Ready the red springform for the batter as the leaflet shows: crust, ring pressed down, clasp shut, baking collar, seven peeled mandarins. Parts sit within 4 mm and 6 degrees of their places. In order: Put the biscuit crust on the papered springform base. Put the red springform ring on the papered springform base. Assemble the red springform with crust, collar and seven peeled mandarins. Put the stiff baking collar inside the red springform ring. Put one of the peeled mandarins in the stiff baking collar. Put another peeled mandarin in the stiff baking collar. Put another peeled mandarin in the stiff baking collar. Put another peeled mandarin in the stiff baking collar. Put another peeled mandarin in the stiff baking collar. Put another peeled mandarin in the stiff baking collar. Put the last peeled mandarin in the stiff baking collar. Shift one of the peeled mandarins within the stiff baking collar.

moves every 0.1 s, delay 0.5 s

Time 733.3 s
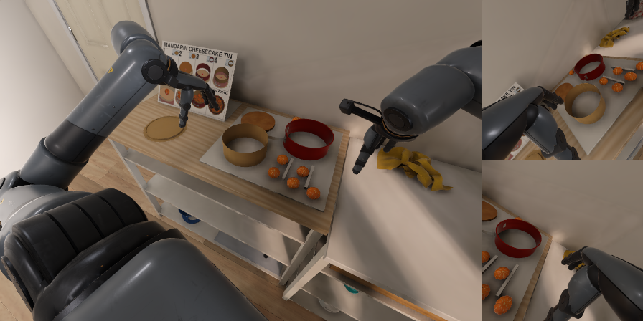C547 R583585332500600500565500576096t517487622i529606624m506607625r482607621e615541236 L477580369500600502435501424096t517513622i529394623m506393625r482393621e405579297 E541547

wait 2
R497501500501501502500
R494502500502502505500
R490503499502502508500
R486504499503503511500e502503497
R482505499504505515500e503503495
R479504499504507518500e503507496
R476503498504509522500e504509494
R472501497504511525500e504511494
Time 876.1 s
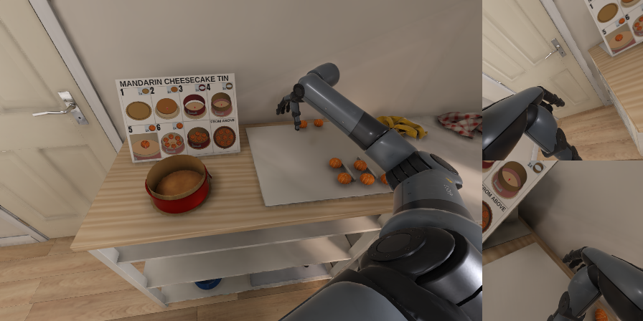C543 R553601418499600501469499595096t517483619i529610621m506611622r482611619e596574312 L360592298498600501547502412066t517511623i528400625m506456575r487460567e383553184 E472543

R523503522501518499500
R522505522501517499500
R521507522501517500500
R518508519501515500500
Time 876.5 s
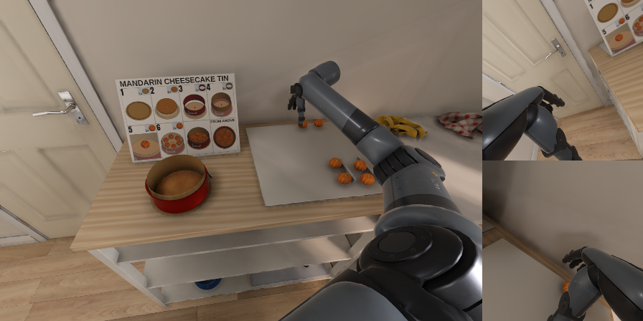C543 R562602427499600501493499600096t517483619i529610621m506611622r482611619e591573316 L360592298498600501547502412066t517511623i528400625m506456575r487460567e383553184 E472543

R512509514501510499500
R507509508501506499500
R503506504
R501503501
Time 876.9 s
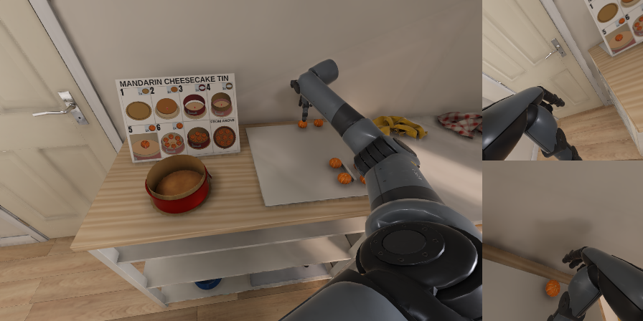C543 R575603438500600502523498597096t517483619i529610621m506611622r482611619e582571322 L360592298498600501547502412066t517511623i528400625m506456575r487460567e383553184 E472543

hold
hold
hold
hold
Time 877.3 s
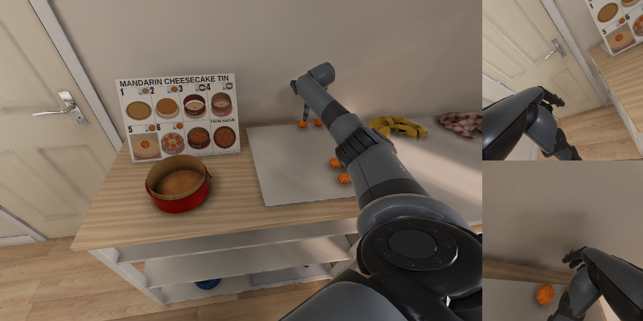C543 R580607443500600503537497593096t517483619i529610621m506611622r482611619e573568327 L360592298498600501547501412066t517511623i528400625m506456575r487460567e383553184 E472543

Rt500500501i500499501m500490501r500496501
Rt500502502i500498502m500465495r502475501
Rt500503502i499496502m500439472r505440483
Rt500504502m500446455r505437458
Ri500497501m500470460r503458452
hold
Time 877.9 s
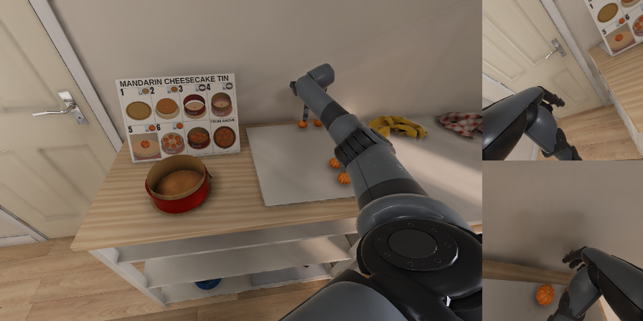C543 R580608444501600503537497593096t517483619i529610621m506611622r482611619e572569327 L360592298498600501547501412066t517511623i528400625m506456575r487460567e383553184 E472543

Rm500498493
Rr500499494
Rr500500495
hold
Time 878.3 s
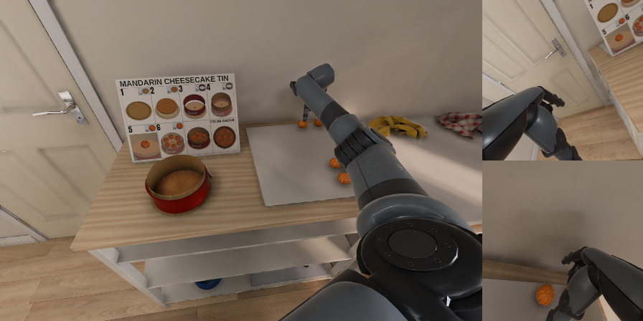C543 R580608444501600503537497593083t517485621i529607623m506561608r486566613e572569327 L360592298498600501547501412066t517511623i528400625m506456575r487460567e383553184 E472543

hold
hold
hold
hold
